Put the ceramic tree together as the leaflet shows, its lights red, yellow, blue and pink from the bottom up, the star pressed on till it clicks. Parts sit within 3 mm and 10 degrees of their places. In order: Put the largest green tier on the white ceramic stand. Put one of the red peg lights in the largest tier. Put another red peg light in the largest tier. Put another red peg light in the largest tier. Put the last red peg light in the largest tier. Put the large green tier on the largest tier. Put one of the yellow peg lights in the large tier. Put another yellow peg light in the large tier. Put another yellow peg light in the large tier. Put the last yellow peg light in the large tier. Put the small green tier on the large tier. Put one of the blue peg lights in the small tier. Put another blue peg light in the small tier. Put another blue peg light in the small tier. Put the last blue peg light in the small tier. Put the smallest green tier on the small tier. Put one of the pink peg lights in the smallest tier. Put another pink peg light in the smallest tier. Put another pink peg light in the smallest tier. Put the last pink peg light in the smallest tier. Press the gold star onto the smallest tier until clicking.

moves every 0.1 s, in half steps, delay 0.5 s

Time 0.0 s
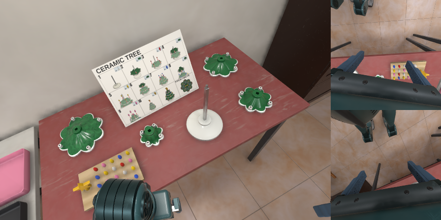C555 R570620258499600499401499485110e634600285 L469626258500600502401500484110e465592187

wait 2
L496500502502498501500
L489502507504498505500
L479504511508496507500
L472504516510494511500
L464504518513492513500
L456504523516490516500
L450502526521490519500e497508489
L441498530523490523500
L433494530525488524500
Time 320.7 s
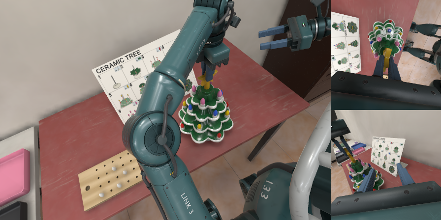C555 R559603385406525522522500597056e666617329 L510606350498600499540500408012e476570284

hold
hold
hold
hold
hold
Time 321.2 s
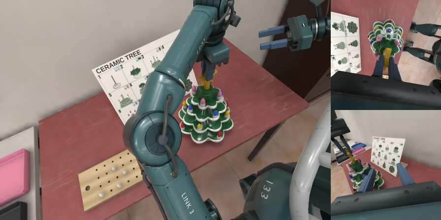C555 R559603385406525522522500597056e666617329 L509606350498600499540500408018e476570284

hold
L500494500
L501484498
L501472498
L498464499
L490458497
L478456489
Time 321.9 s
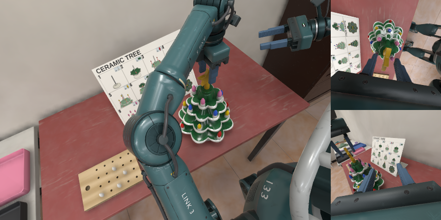C555 R559603385406525522522500597056e666617329 L510606350498600499540500408045e476570284

L453472477
L426492463e442490456
L410506452e422494443
L407512445e418500438
L409518442e419508433
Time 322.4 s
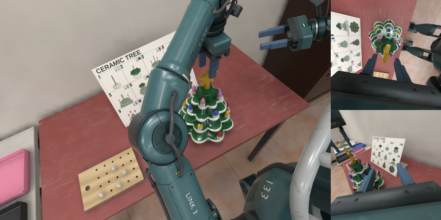C555 R559603385406525522522500597056e666617329 L509598350498600499540500408045e479569284

L411524438
L416526434
L419528433
L420530434
L419530436e447532429
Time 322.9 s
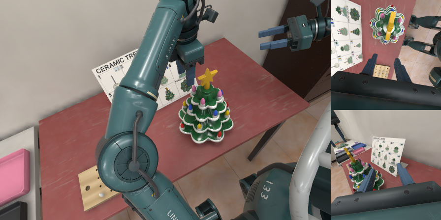C555 R559603385406525522522500597056e666617329 L491596340498600499540500408045e465567273

L423528438e455532431
L429526444e462534438
L440522453
L452518463
L469510474
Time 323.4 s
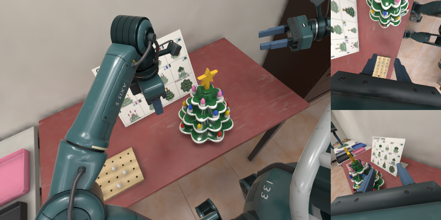C555 R559603385406525522522500597056e666617329 L469603323498600500540500408045e446573254

L481508484
L492504493
hold
hold
hold
